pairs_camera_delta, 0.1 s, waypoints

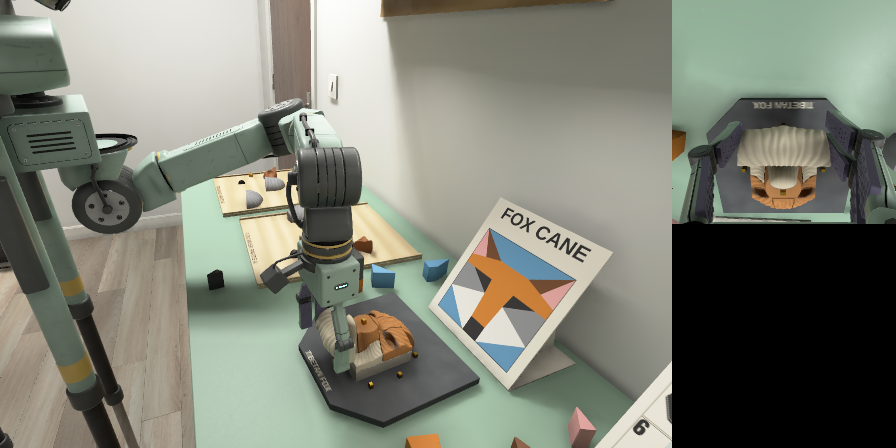R -14 166 539, -2 89 45, -43 -41 80, 86. Base. Camera 1311, 2 -89 -45

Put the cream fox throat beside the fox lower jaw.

position x=+0 y=+17 z=+9 grip=-8 | base forward=-1 left=-1 turn_left=+0.0
